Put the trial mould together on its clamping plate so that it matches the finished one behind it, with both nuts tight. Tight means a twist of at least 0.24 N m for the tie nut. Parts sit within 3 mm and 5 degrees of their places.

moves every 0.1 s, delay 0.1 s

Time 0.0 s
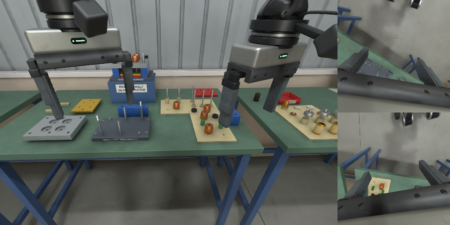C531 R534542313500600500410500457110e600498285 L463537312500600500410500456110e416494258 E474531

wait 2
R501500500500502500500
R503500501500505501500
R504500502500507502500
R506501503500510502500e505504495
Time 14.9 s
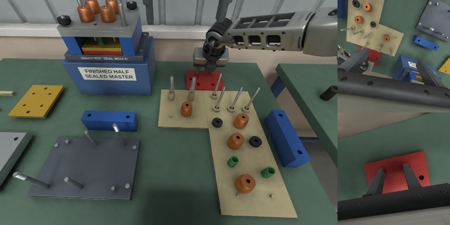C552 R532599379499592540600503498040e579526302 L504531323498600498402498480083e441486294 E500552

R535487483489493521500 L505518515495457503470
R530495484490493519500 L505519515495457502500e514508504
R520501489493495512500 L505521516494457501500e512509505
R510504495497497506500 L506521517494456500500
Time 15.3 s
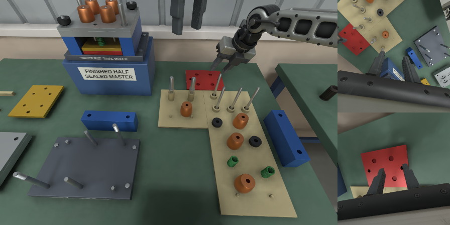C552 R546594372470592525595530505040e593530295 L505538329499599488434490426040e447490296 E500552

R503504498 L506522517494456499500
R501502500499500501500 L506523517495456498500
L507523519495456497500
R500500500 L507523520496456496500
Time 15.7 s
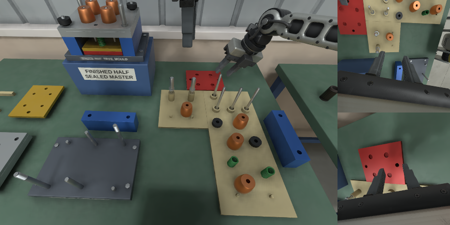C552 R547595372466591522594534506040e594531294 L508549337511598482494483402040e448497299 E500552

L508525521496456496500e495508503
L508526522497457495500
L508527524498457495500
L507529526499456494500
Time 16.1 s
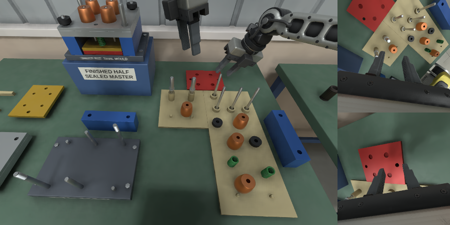C552 R547595372466591522594534506040e594531294 L512560346527596490554476420040e446500301 E500552

L507532528500456494500
L507535531501457494500
L509542535501462495500e514524507
L509547537502469496500e518538509
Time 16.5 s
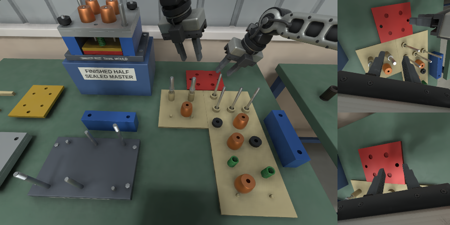C552 R547595372466591522594534506040e594531294 L515574360536593511590469468040e448507304 E500552

L508546532502482498500e519546507
L506538524501494499500e520547504
L503526514e514535501
L501516505e508517500
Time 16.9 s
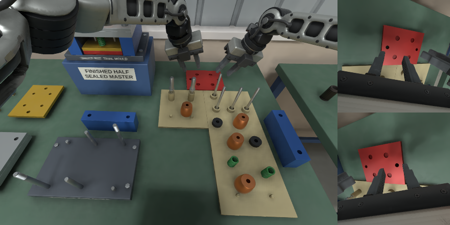C552 R547595372466591522594534506040e594531294 L518593372535592519593466489040e456526305 E500552

L500507501e503505500
hold
L500500500
hold
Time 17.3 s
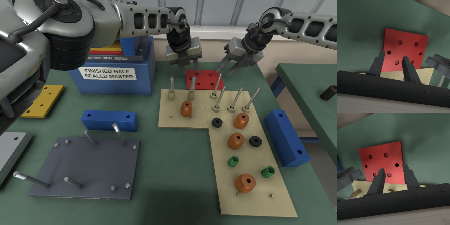C552 R547595372466591522594534506040e594531294 L518595372535591520593466489040e457527305 E500552

R500501500 L500501500
R499508500 L499507500
R498515500 L498514500
R499518500 L499518500
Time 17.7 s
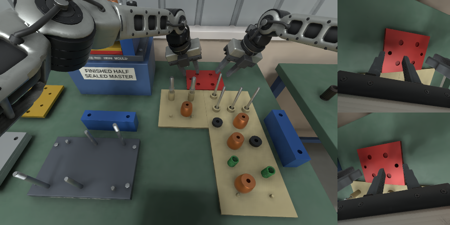C552 R547598372466591522594534506040e593533295 L517598372535591520594466489040e457529305 E500552

R500517500 L500516500
R500512500 L500512500
R499507500 L500507500
R497503500 L503503500
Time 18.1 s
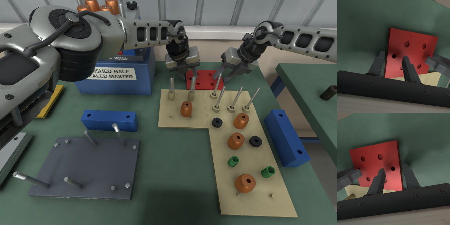C552 R547604372466591522594534506040e593535295 L517604372535592520593466489040e458533305 E500552

R494501500 L506501500
R493501500 L508500499
R492501500 L507500499
R491500500500500500500 L508500499500500500500
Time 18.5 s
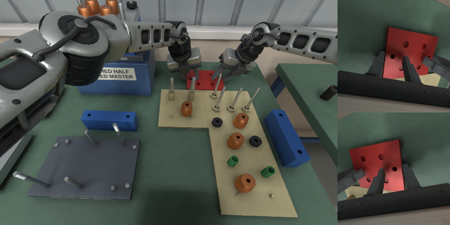C552 R546604372467592522594533505042e592535296 L519604373534592520594467489042e461534304 E500552

R490500500 L510500499
R490499500 L510499498
R490498500 L509498497
R489495499 L509494497
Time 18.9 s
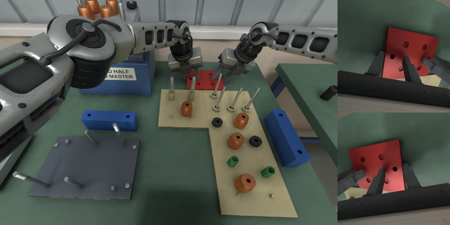C552 R546604372469592522595531504042e591535296 L519604373532592520595469490042e462534304 E500552

R489491499 L509491498
R490489499e499492501 L509489498
R490489499e499494501 L509490497e497497501
L508493497
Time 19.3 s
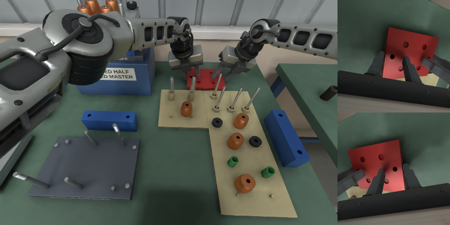C552 R546602372469592522595531504042e592533296 L519601373532593520595469490042e461533304 E500552

hold
R490496500 L509497498
hold
hold
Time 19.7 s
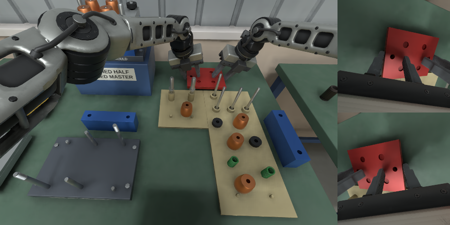C552 R546601372469592522595531504042e592533296 L519601373532592520595469490042e461533304 E500552

R489489499 L509490497
R489480499 L509481497
R489471499 L509471498
R490466499 L509467497
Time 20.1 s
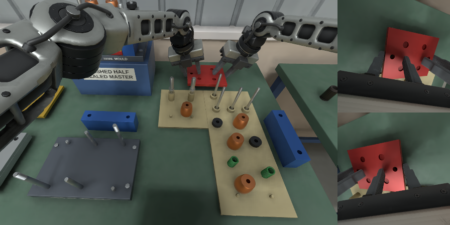C552 R545595372469593522595531504043e592530295 L519594373532593520595470490043e460528305 E500552

R490466499 L509467497
R489469499 L509470497
R490468499 L509469498
R490466499 L509467498
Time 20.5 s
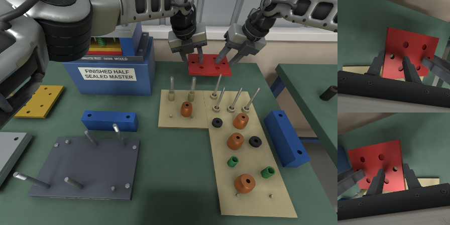C552 R545582372469593522595531504043e593524294 L519582373532593520595470490042e458521304 E500552

R489469499 L509470497
R489475499 L509476497
R490483499 L509484497
R490489499 L509490498
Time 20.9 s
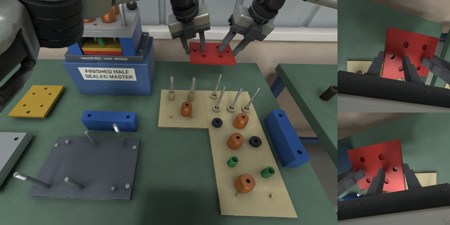C552 R545573372469593522595531503043e593520294 L519572373532593520595469490043e458516304 E500552

R490493499 L509494497
hold
hold
hold
B497500498
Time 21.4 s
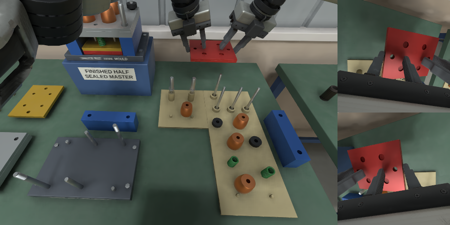C552 R545572372469593522595531504043e593520294 L519571373532593520595469490043e458516304 E500552

B488500493
L509497497 B475500485
B463501477
L511496495 B453501471
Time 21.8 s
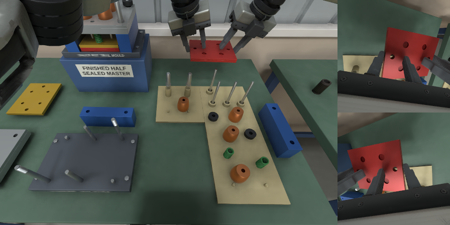C552 R545572372469593522595531503043e593520294 L519571373532593520595469490043e458516303 E500552

R491496498 B445502466
B440502463
B438502461
B438502462
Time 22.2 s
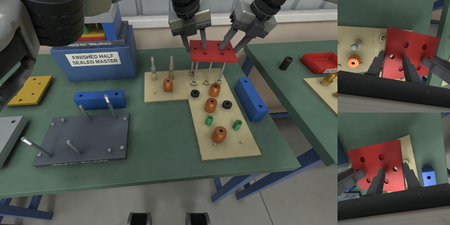C552 R546572372469593522595531504043e593520294 L519571373532593520595469490043e459516304 E500552

B441502464
R489497499 B447502467
B456502472
B466501478
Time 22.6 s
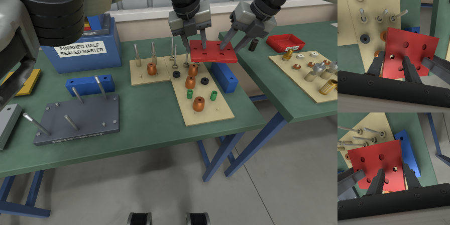C551 R546572372469592522595531504043e593520294 L519571373532593520595470490043e459516304 E500552

B477500485
R488498500 L508498499 B490500493
hold
R488498501
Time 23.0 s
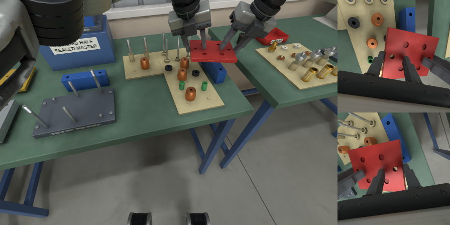C552 R545572372469592522595531503043e593520294 L519571373532593520595470490043e459516304 E500552

hold
hold
L509498497
hold
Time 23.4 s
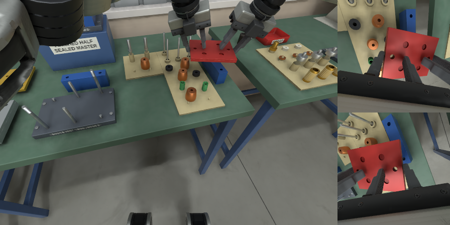C552 R545572372469593522595531503043e593520294 L519571373532593520595469490043e459516304 E500552

hold
hold
R483496497500494503500 L502496492500497497500
R474496494500489503500 L494496486500493497500
R464499490501485503500 L484500480501488497500
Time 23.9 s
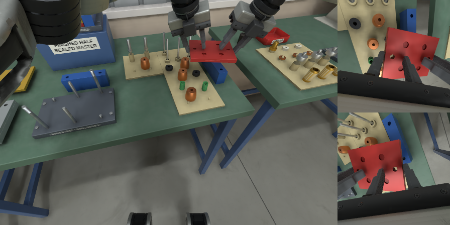C552 R543572371468593521595531507043e592520295 L517571371531593521595470494043e452511304 E500552

R458504488500482503500 L479505475501484496500
R453509486500479503500 L475508472500482496500
R449511485500478503500 L472509471500481496500
R448512483499477503500 L472510471501481497500e473478488
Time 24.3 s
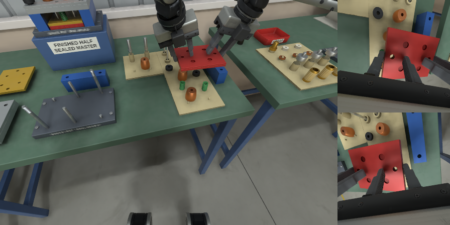C552 R530575367464593512590530531043e585523299 L504575361525592529594469517043e438497300 E500552

R448512483499477503500 L472511472501480497500e472489492
R447514483499477503500 L473512474501480497500e473495494
R447515482499478503500 L473512475501481497500e473500495
R447516480499478503500 L474513475501481497500e471508497
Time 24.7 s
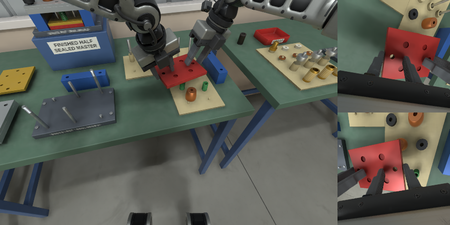C552 R511582362463593500576530557043e573527304 L489582348514592535584470545043e426494297 E500552

R447516479499477503500 L474514477502480497500e468516499
R446517479498477503500 L473515478502480497500e467524501
R447520478498478503500 L474516480502481497500e467530501
R455525480498481503500 L479521484502485497500e474536502
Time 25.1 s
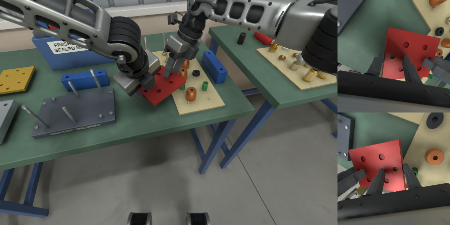C552 R492589356464593489555530578043e555532307 L475590336503592538566470569043e413504297 E500552

R464529482498486503500 L485526490503489498500e479537502
R477528486498491503500 L494525498503494498500e487536503
R487523490 L500520503503498498500e493531503
R492515492 L503512506e494522501
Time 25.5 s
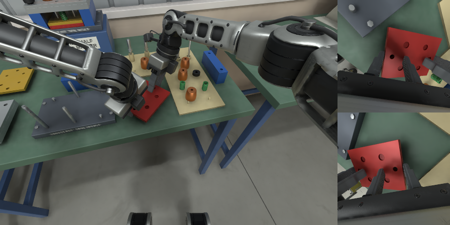C552 R482601353466593484542531585043e546539306 L469602330498593538555469578043e407518298 E500552

R493509492 L504505507e496516500
R493503492 L504500507
hold
hold
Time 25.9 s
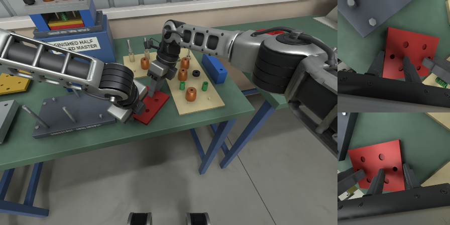C551 R482604353466593484542530586043e545540306 L468604330497592538555469578042e406522298 E500552

R495502495 L502500504
R497502498 L500500500
R499502501 L498500497
R501501503 L497498495e490507495
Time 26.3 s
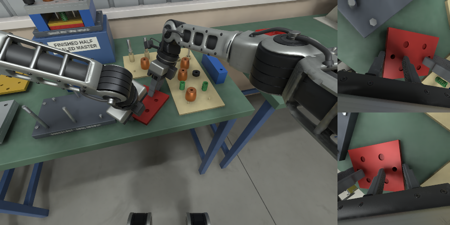C552 R482604353465592482541532585040e543541306 L468604330499592540555467577040e404522297 E500552

R502501503 L497488496e489504494
R501499502 L499477499500503500500
R501490502 L501476505498516498500
R500480500500501500500 L501481509497530497500
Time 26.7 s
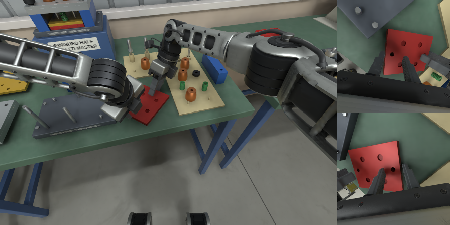C552 R482603354464592481540533585040e542540306 L467597329504592539562467571040e399521294 E500552

R500478498499509498500 L501488511496536496500e481488484
R500482496498518498500 L501494511496536497500e488491489
R501487495498523498500 L501497511496536497500
R501492493497527497500 L500498510495536498500
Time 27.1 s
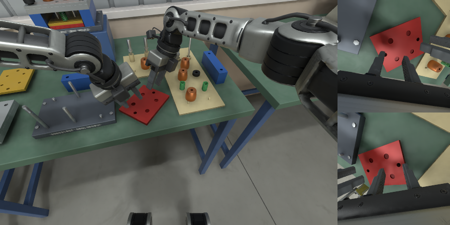C552 R482595353464592488559533573040e551535307 L468593334526593524589467532040e393518289 E500552

R500496492497529497500 L499498510495536499500
R501498492496532498500 L498499511495538500500e508522509
R502498491495534498500 L497500513494541500500e515526514
R502499490495536498500 L495502516494539500500
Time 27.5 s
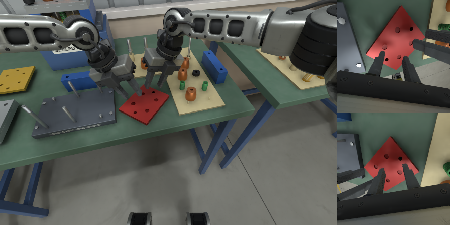C552 R483593349464593500587533536040e560529307 L467592339534594498592466482040e396526292 E500552

R501498488494538499500e509478498 L494504520496535501500
R502499486494539501500e508479498 L494507519498524501500
R502500486494539501500 L496508513
R502502483495535501500 L497506507
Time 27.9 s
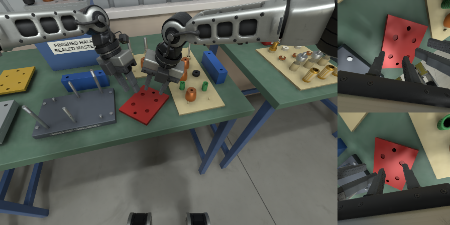C552 R483593343468594512592534480040e563521306 L465595346530594482581465452040e406530299 E500552

R501503480496528502500 L499503503501500501500
R502505483497518502500 L500501501
R502507489
R501506495
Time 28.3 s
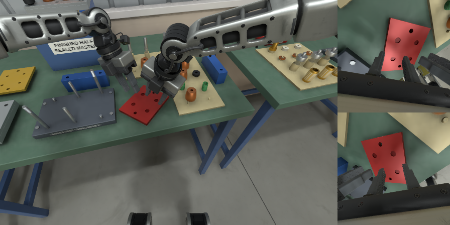C552 R484595336470594517582535454040e564517305 L464596347529594483581466452040e407531299 E500552

R500503498
hold
hold
R500507500500501499500 L501507500
R501515500 L502515500
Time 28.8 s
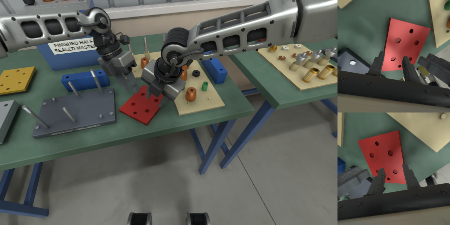C552 R484596336470594517582534454040e564518306 L464596347529594483581466452040e407531299 E500552

R501518500 L501518500
R501516500 L500517500
R500512500 L500512501500500499500
R499508501 L500508500
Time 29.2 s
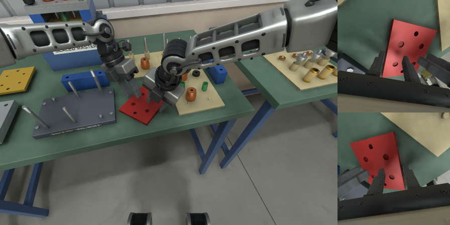C552 R485604336471594517581534453040e563522306 L465603347529594483581466452040e408535300 E500552

R497504502 L503504498500500500500
R495501503 L505501497
R493501504 L507501496
R493501504 L507500496
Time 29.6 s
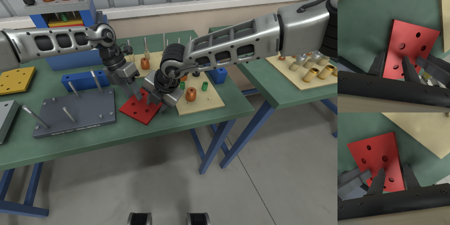C552 R483605337471594517582533453041e561523307 L466605347529594483581466452041e408535300 E500552

R493501504500500501497 L507500496499500499497
R492500505 L508500495
R491499505502499503500 L509499495
R491498505 L509498495
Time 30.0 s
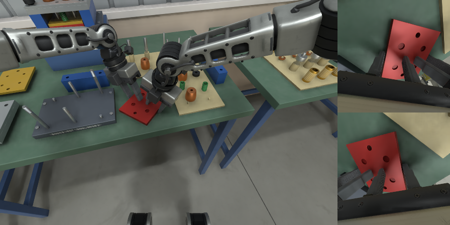C552 R483605337474595515582530452041e560523307 L466605347528595484582468453041e408535300 E500552

R492495505 L510495495
R492491504 L510491495
R492488504 L510490495
R492487504 L509491494
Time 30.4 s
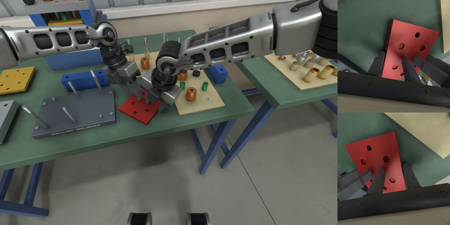C552 R483604337474595515583530452041e560522307 L466603346527595484582468453041e408533299 E500552

R492490504 L509494494
hold
R492494504 L510498495
hold
R492493504 L510497495
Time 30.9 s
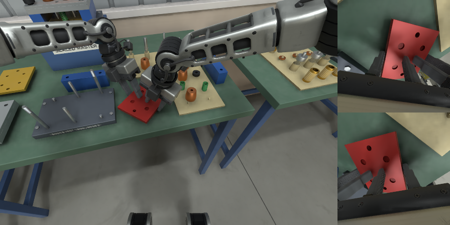C552 R483602337474595515583530452041e560522306 L466601346527595484582468453041e408533299 E500552

R492486504 L510489495
R493477502e502486498 L511480493
R498468495 L515472485
R504463486 L522467477
